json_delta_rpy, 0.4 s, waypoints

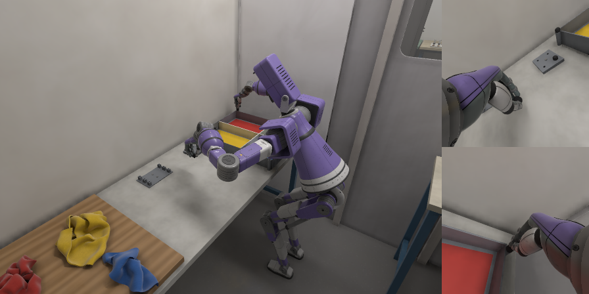R 684 -422 900, 3 0 -100, 96 -29 2, 0, tips 14 47 122, 22 50 125, 5 49 125, -13 51 122. L 502 324 931, -1 0 -100, -100 4 1, 11, tips 15 -33 124, 21 -60 125, 4 -59 126, -13 -54 122. Base. Camera -372 1278 1760, 50 -69 -52, -82 -57 -2

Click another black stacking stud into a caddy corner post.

{"right": {"position": {"x": -4.4, "y": -2.9, "z": -20.2}, "rotation": {"roll": -0.2, "pitch": 1.4, "yaw": 0.0}, "thumb": {"thumb_x": 5.7, "thumb_y": 28.7, "thumb_z": -17.0}, "index": {"index_x": -3.9, "index_y": -20.5, "index_z": -10.5}, "middle": {"middle_x": 0.5, "middle_y": -8.4, "middle_z": -4.7}, "ring": {"ring_x": 0.0, "ring_y": 0.3, "ring_z": 0.0}}, "left": {"position": {"x": 1.0, "y": -0.8, "z": 0.1}, "rotation": {"roll": 0.1, "pitch": 0.1, "yaw": 0.0}, "grip": 0.00, "thumb": {"thumb_x": 1.6, "thumb_y": -19.2, "thumb_z": -6.4}, "index": {"index_x": 0.0, "index_y": 12.0, "index_z": -4.4}, "middle": {"middle_x": 0.3, "middle_y": 8.0, "middle_z": -3.9}, "ring": {"ring_x": 0.0, "ring_y": -0.4, "ring_z": -0.5}}, "base": {"forward": -0.2, "left": 0.0, "turn_left": 0.0}}
